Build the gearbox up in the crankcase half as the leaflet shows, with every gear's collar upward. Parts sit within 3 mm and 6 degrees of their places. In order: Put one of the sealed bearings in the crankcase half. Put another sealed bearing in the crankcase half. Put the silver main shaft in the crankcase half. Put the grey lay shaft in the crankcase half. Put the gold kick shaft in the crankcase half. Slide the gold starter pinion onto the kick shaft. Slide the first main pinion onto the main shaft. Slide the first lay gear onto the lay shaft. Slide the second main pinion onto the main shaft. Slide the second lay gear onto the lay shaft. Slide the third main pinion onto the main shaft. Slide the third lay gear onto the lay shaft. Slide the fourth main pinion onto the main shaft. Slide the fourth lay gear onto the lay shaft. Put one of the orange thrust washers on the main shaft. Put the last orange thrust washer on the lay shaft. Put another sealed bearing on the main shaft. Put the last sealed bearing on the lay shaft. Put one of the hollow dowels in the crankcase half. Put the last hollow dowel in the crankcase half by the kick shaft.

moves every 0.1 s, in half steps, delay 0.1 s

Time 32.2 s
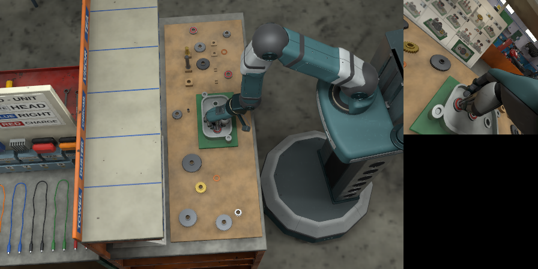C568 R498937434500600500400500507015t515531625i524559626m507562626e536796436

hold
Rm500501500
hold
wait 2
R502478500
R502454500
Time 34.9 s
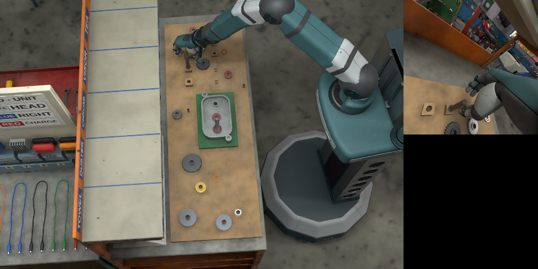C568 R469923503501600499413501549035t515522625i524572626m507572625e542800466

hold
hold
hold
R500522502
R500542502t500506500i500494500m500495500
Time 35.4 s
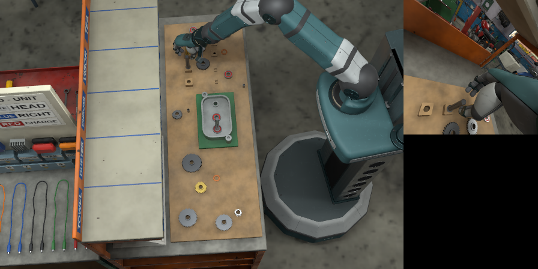C568 R469924504500600500413500549035t515522625i524572626m507572625e542801467

R500558502
R500560500t500502500i500499500m500499500
R500554500t500506499i499497499m500497499
R500540500t500501500i500499500m500498500
R500522500
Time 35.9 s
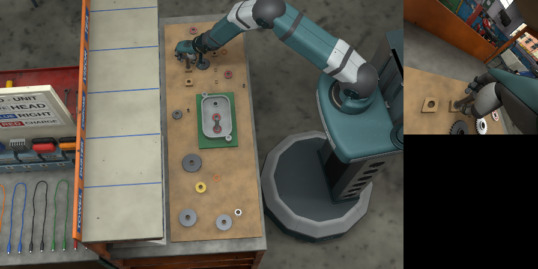C568 R469937504501600500413501549026t515527625i524567625m507568625e538810469

hold
hold
Rt500505500i500494500m500495500
hold
Rt500505500i500494500m500494500
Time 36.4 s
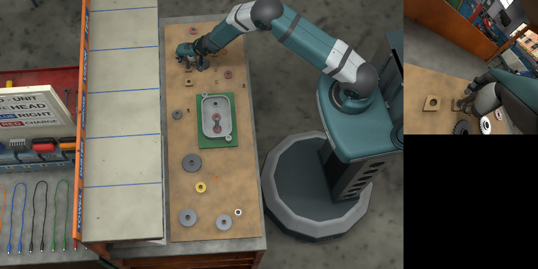C568 R469940504500600500413500549018t515530625i524563626m507564626e537813470

Rt500505500i500494500m500494500
Rt500505500i500494500m500494500
Rt500505500i500493500m500494500
Rt500502499i499497499m500498499
Rt500507497i499497498m499497498
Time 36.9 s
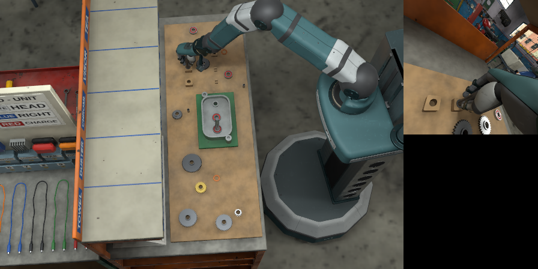C568 R469940504500600500413500549008t515534626i525556627m507557626e537813470

R500500500t501511496i499497498m499496497
R500494500
R500486500
R500470500t501509498i498495499
R502456498
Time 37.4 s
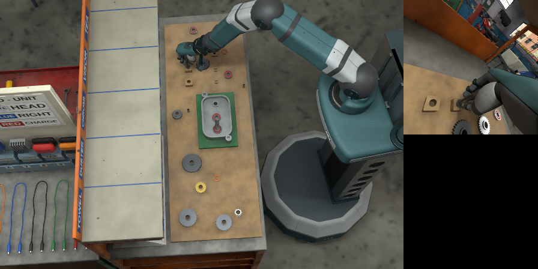C568 R469938504501600500413500549006t515535624i525556626m506557625e537812470

R508444484
R517442468500496500500
R529456443500492500500
R540476421500490500500
R546488409500488500500
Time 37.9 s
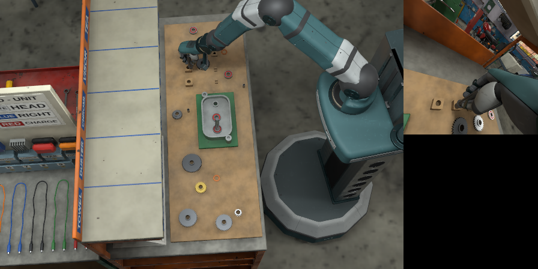C568 R473926496500600500411500546006t515535625i524556626m506557625e542800465

R548490405500486500500
R548490403500486498500
R548490403498486498500
R548492403498484498500
R548492403500482500500
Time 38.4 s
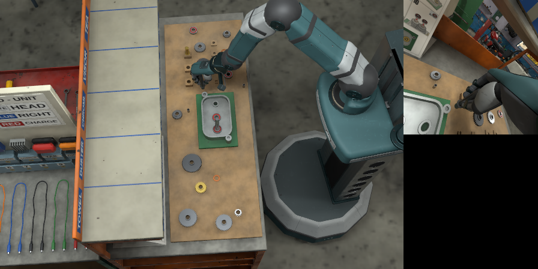C568 R485924472500600500406500535006t515535625i524556626m506557625e545790455

R548492403500482500500
R546494407498482498500
R536510421498484498500t500508498i499494498m500497499
R525528441500488500500
R513540466
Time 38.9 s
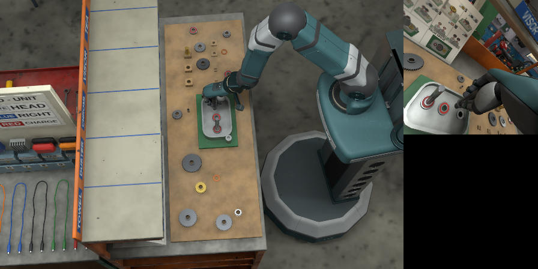C568 R496924450500600500402500520006t515535625i524556626m506557625e546785444

R506538484500498500500
R502522494
R500508498500500500500
hold
hold
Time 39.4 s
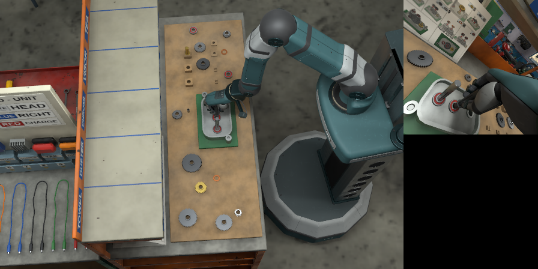C568 R497930447500600500402500518006t515535625i524556626m506557626e541791443

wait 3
R498500498
R498502498
R498506498
R500508500
R500510500
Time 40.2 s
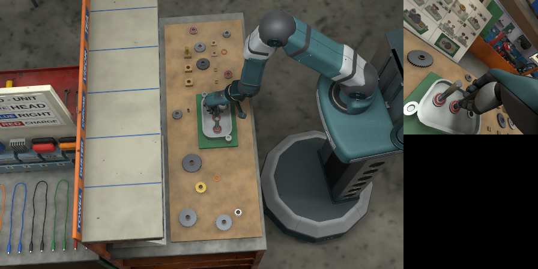C568 R497931447500600500402500518006t515535625i524556626m506557626e540791443

R500510500
hold
R500502500
hold
hold
R502506500
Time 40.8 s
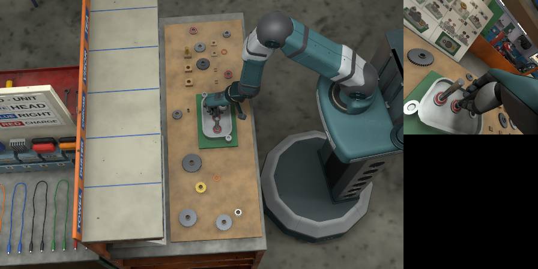C568 R497933447500600500402500518006t515535625i524556626m506557626e539793443

R502512500
R502516500
R502516502t500506498i499496498m500497499
Rt500502499i500499499m500499499
R502502500t500499500i500501500m500501500
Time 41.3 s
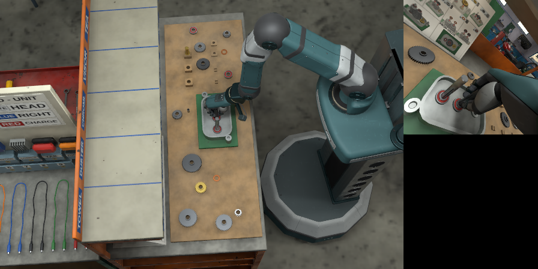C568 R497936447500600500402500518006t515535625i524556626m506557626e537796443

Rt500497500i500503500m500503500
Rt500495500i500505500m500505500
Rt501487499i500515499m500515499
Rt501490500i499513500m500512500
Rt500494500i499509500m500507500
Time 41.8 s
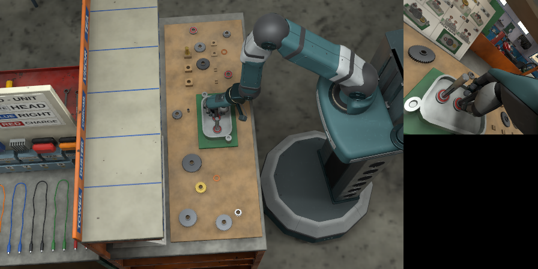C568 R498936447500600500402500518019t515529625i524562626m506564625e537796443

Rt500499500i500502500
hold
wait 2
R500480500
R500456500t500499500i500501500m500501500
R500426500
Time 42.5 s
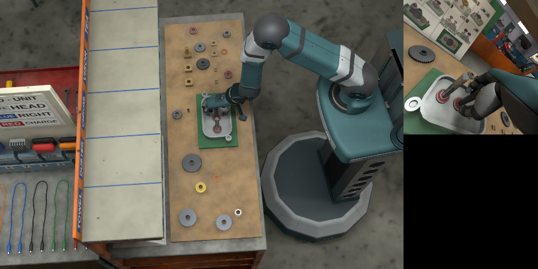C568 R498935447500600500402500518032t515523624i524570625m506571625e538795443

R498414506
R489432526500506500500
R479464551500512498500
R466494577500518498500
R458510595500520500500
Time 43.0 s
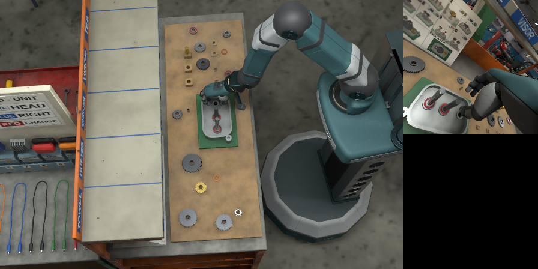C568 R496919452500600500402500522034t515523624i524571626m506572625e549782444

R459520605500520500500
R457520609500520500500
R457522609500520500500
R457520609502518502500
R459520609502516502500
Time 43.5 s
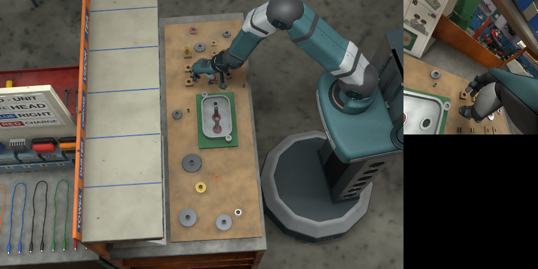C568 R485923477501600499408501539034t515523624i524571626m506572625e546790456

R459520609502516502500
R459522609502514500500
R457522609502514500500
R459520605500512500500
R462520597500512502500
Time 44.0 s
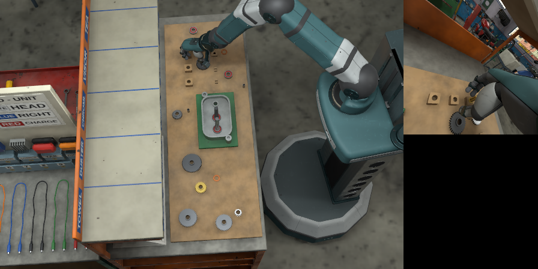C568 R474929504501600500414501551034t515523624i524571626m506572625e542802469

R474522571502508502500
R485524542502504502500
R494516518
hold
hold
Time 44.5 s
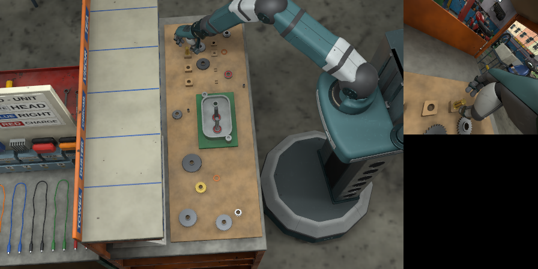C568 R468934520500600500417501556034t515523624i524571626m506572625e540813476

hold
R500500500
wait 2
R500516500t500505500i500494500m500495500
R498530500
R498534500t500502500i500498500m500498500
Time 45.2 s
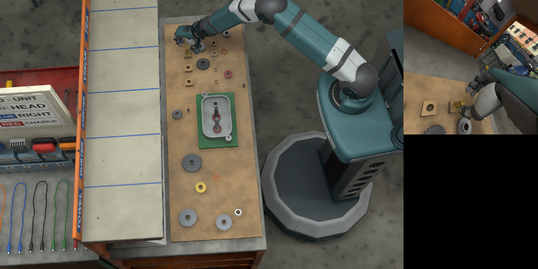C568 R468935520500600500417500556033t515523624i524570626m506571625e540814476

R498526500t500505499i499498499m500498499
R500516500t500499500i500499500m500499500
Rt500504499i500497499m500497499
Rt501506498i500496499m500496499
Rt500503500i500496500m500496500
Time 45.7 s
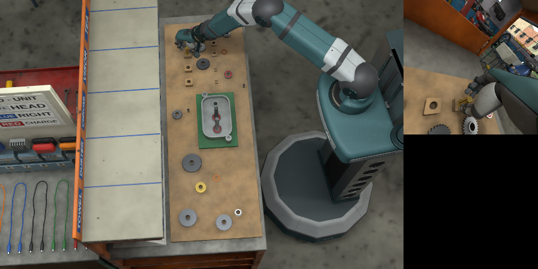C568 R468941520500600500417500556023t515528624i524565625m506566625e539819477

Rm500496501
Rt499500502i500498501m500497501
Rt500502501i500496500m500496500
Rt500504500i500495500m500495500
Rt500506500i500495500m500495500
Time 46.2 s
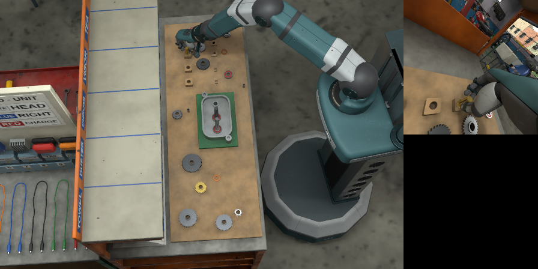C568 R468941520500600500417500556015t515531625i524561625m506561625e539819477

Ri500495500m500495500
Rt499500500i500495500m500500499
Rt500504499i499499500m500498499
Rt501508497i499498499m500497498
Rt501510497m500496499
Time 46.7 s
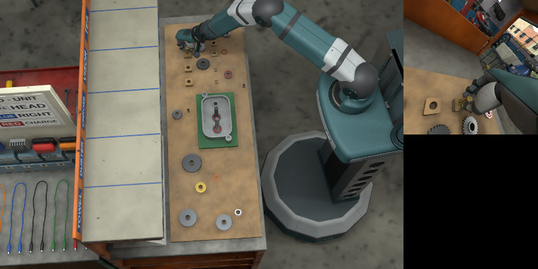C568 R468941520500600500417500556009t515533625i524555626m506557625e539819477

Rt501507498m500497499
R500498500
R500494500
R500486500
R502470498
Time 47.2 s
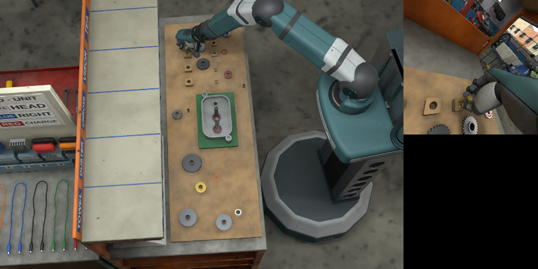C568 R468941520500600500417500556007t516535624i524556626m506557626e539818477

R502456496
R508444484500498500500
R517442466t500507498m500496498
R530458439500494500500t500508498i499496498m500495498
R540476419500492500500
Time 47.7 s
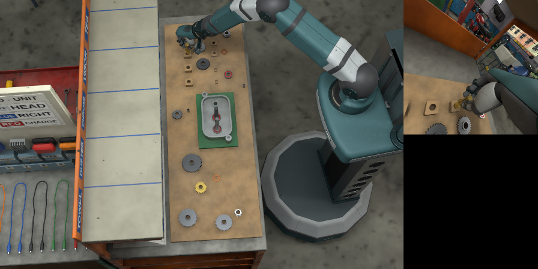C568 R470930517500600500417500555007t516535624i524556626m506557626e542808474

R546488407500490498500
R548490403500488498500
R547492401500488498500
R547492401498486498500
R547490401498486498500
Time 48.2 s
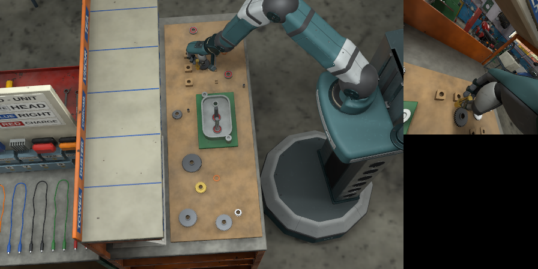C568 R481925494500600500412500547007t515535625i524556625m507557625e545795464

R547490401500486500500
R547492401500484500500
R544496405500484500500
R536512421498486498500
R526528439498490498500
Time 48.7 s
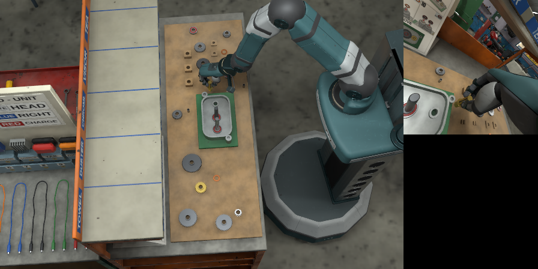C568 R493923470499600501406499535007t515535625i524556625m507557625e547787453

R515538464498494498500
R504538484500496500500
R500524494
R500510498
hold
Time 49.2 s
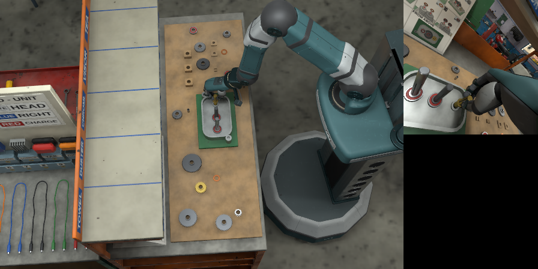C568 R497931461500600500404500529007t515535625i524556625m507557625e542792451

hold
hold
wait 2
R500502502
R500504504500502500500
R500508504
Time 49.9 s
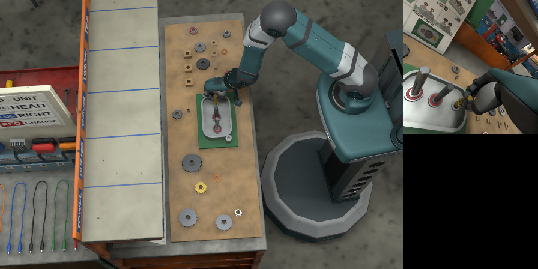C568 R496932461500600500404500530007t515535625i524556625m507557625e542792451

R500510502
R500510500
R500510500
hold
hold
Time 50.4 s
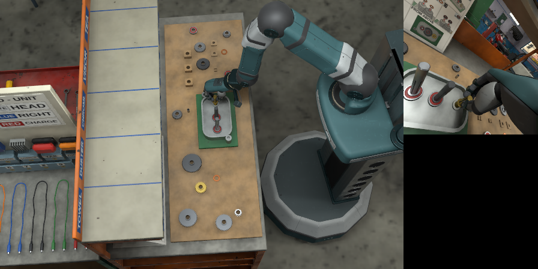C568 R496934462500600500405500530007t515535625i524556625m507557625e540794452

hold
R500506498
R500514498
R500518498
R500516498t500506498i500498499m500497498
Rt500502500i500499500m500499500
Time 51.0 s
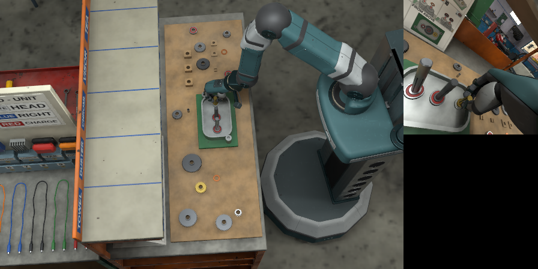C568 R496937462500600500405500530007t515535625i524556625m507557625e539797452

R500502498t500499500i500501500m500501500
R500498498500500500500t500497500i500503500m500503500
Rt500495500i500505500m500505500
R500500500t500487500i501514500m500514500
Rt500491500i500511500m500512500
